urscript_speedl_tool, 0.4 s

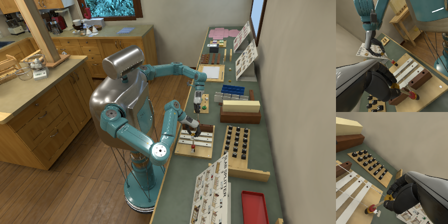R 74 847 816, 4 100 0, 93 -4 -38, 16, tips 15 31 124, 22 61 125, 4 63 125. L 125 848 1036, 4 100 -1, 21 0 98, 16, tips 15 -30 125, 21 -60 125, 4 -62 125. Base. Camera 1893, -6 63 77, 100 9 0

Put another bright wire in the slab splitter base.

speedl(in_tool([0.001, 0.000, 0.015, 0.00, 0.00, 0.00]), a=5) # right
rq_move(252) # right
set_thumb([0.000, 0.000, 0.000]) # right
set_index([0.000, 0.000, 0.000]) # right
set_middle([0.000, 0.000, 0.000]) # right
speedl(in_tool([0.001, 0.002, 0.014, 0.00, 0.00, 0.00]), a=5) # left
rq_move(251) # left
set_thumb([-0.002, -0.001, -0.002]) # left
set_index([0.001, 0.000, 0.000]) # left
set_middle([0.000, 0.000, 0.000]) # left
set_base([0.000, 0.000, 0.000])
